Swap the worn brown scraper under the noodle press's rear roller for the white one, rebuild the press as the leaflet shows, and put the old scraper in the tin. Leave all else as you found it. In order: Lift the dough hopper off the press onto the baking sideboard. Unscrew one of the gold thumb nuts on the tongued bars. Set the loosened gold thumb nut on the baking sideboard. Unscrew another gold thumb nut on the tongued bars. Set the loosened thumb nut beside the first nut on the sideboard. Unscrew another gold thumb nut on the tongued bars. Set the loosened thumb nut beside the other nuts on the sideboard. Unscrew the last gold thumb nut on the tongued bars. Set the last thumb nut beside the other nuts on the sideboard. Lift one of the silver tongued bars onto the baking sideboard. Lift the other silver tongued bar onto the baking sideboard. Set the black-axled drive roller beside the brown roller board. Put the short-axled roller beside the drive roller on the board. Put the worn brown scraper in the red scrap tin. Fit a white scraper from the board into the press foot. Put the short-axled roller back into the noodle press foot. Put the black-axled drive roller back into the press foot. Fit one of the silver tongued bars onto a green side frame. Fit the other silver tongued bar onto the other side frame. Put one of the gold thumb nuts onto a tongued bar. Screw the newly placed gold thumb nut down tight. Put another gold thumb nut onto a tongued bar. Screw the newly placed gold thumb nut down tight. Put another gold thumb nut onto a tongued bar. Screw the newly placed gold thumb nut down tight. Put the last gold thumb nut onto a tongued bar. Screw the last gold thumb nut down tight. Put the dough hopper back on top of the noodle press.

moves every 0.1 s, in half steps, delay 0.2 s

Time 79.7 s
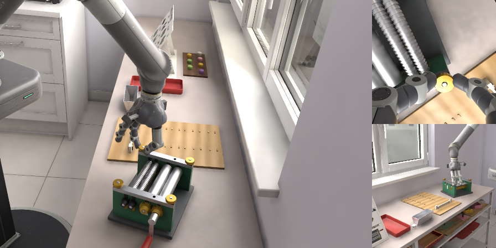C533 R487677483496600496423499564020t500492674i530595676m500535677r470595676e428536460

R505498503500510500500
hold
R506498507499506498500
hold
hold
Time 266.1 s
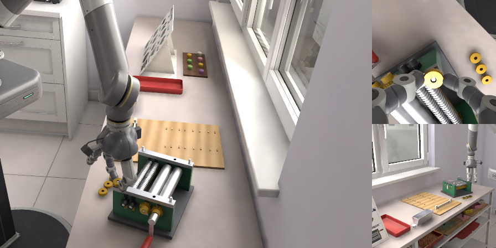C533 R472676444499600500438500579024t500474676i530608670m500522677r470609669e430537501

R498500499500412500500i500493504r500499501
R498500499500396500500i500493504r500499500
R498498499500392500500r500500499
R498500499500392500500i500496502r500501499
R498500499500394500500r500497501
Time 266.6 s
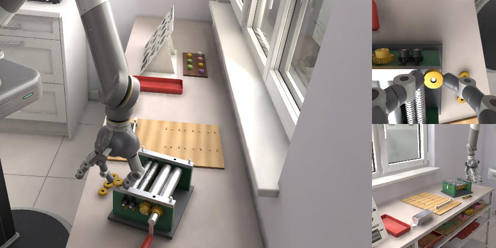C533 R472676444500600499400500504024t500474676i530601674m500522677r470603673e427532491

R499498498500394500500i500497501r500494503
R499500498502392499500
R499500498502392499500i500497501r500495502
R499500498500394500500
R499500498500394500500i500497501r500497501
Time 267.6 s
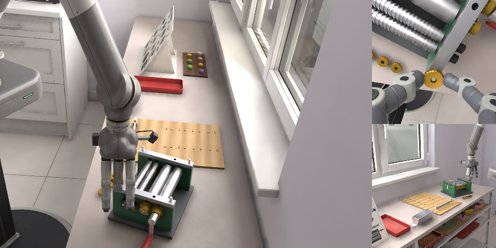C533 R472676445501600500545500411024t500475676i530594676m500522677r470595676e419527469

R500498500501424502500
R500498500502446499500
R500498500502434499500
R500498500500412500500
R501498502500402500500
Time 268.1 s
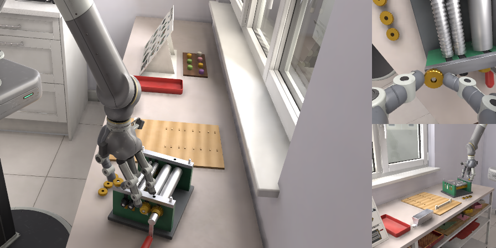C533 R472676445500600501591500458024t500475676i530594676m500522678r470595676e417526462

R501498502500398500500
R501498502500398500500
R501498502500398500500
R501500502501398502500
R501500502501398502500
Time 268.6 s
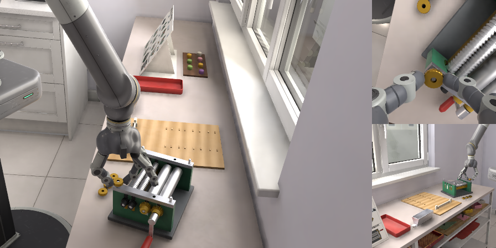C533 R471676445500600500585500552024t500475676i530594676m500522678r470595676e414527454

R499498502500398500500
R498498501502398499500
R498500501500398500500
R498500501500398500500
R498500501500398500500
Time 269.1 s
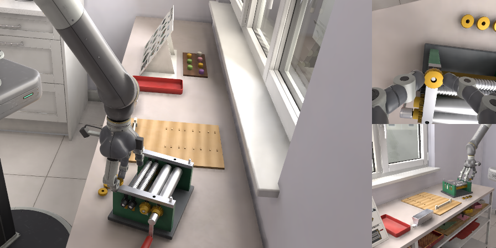C533 R471676444499600500502500600024t500475676i530594676m500522678r470595676e410529445

R498500501500398500500
R498500501500398500500
R498500501500406500500
R498500501500444500500
R498500501500482500500
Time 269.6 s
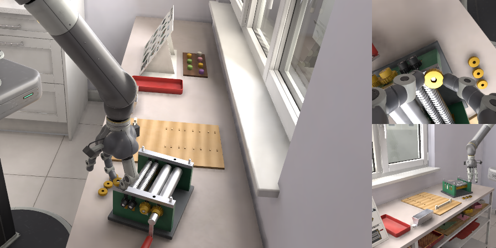C533 R472676444500600499419501558024t500475676i530594676m500522678r470595676e407532436

hold
hold
hold
R498496501
R498492501
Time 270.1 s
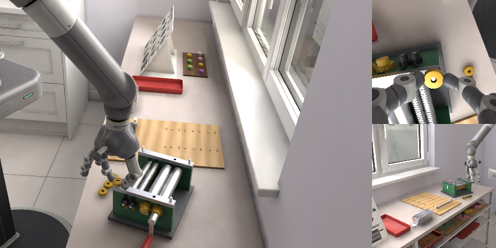C533 R472676444500600499414501551024t500475676i530594676m500522677r470595676e407532435

R498490501
R500492500
R500492500
R498492501
R498492501
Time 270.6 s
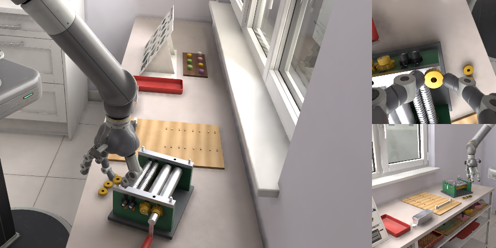C533 R472674444500600499414501551024t500475676i530594676m500522678r470595676e406531436

R500492500
R499490498
R501490498
hold
R501498502
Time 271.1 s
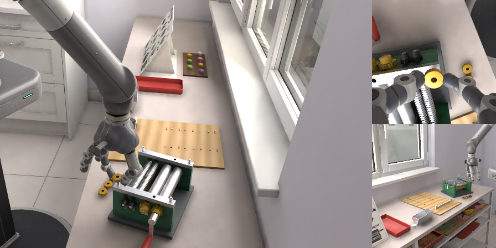C533 R471672444500600499414501552024t500475676i530594676m500522678r470595676e404530437

hold
hold
R490500509501492502500
R478500518501484502500
R466498528500476500500
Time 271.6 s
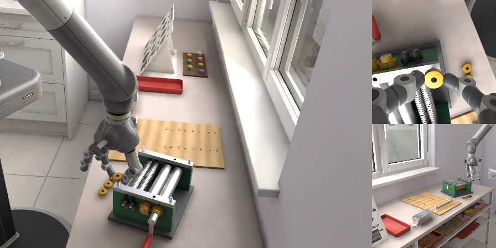C533 R471671445499600499413500549024t500475676i530594676m500522678r470595676e404529437

R458500534500472500500
R452508536500476500500
R449522535502484499500
R453546532502492499500
R457570526
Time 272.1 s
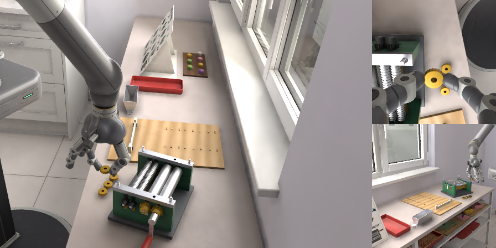C533 R458675455500600499404500529024t500475676i530594676m500522678r470595676e400526440

R473582516e560536492
R489582505
R498582501
R500580500
R500564500
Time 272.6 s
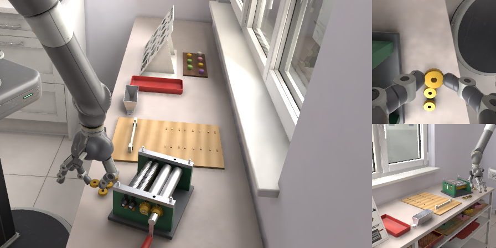C533 R453696457500600500404500529024t500475676i530594676m500522678r470595676e417536439

R500544500
R500522500
hold
hold
hold
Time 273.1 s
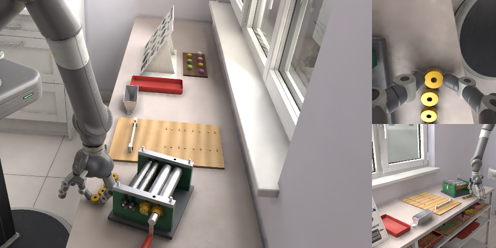C533 R453707458500600500404500529023t500475676i530594676m500522678r470595676e427543442

hold
R500500500
R500502500
R500504500
R500504500
R500504500
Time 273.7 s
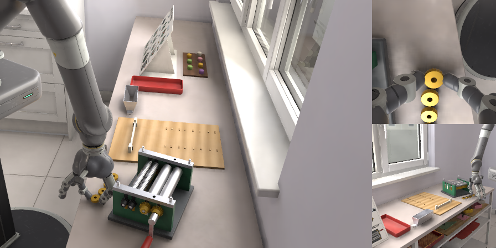C533 R453707458500600500404500529023t500475676i530594676m500522678r470595676e427543442

R500504500
R500500500
hold
hold
hold
hold
